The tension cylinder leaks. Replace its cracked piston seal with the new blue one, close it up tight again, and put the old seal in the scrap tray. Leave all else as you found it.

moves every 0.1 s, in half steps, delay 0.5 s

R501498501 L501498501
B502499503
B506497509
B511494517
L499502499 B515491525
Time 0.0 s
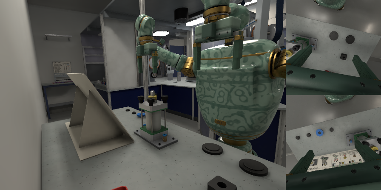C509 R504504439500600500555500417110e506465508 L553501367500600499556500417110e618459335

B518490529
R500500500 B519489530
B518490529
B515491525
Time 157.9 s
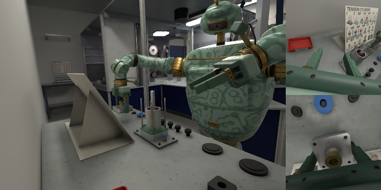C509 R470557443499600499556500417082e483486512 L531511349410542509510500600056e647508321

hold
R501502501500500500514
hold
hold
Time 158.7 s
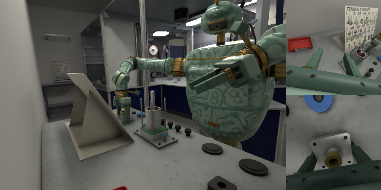C509 R470566443499600499557499418096e482489511 L531511349410542509510500600056e647508321

R500424500e509468510 Le500498500
R501404499e512458510
R501392499
R503390500
R506390495
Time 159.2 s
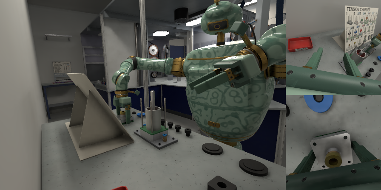C509 R470563443499600499557499418096e482488512 L531511349410542509510500600056e647508321

R513392485500502500478
R524400467500506500500
R536412451501508499500
R548436434501510499500
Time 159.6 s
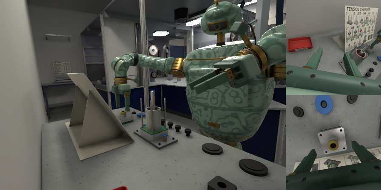C509 R470544443499600498557499418096e485479514 L531511349410542509510500600056e647508321

R559454422500512500500
R564476416500512500500
R565488414499512499500e507472415
R566494409499512499500
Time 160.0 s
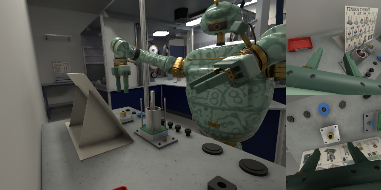C509 R473524439499600498555499416074e487472511 L531511349410542509510500600056e647508321

R565496411499514499500
R566498412499514499500
R565502414499512499500
R559520422499510499500
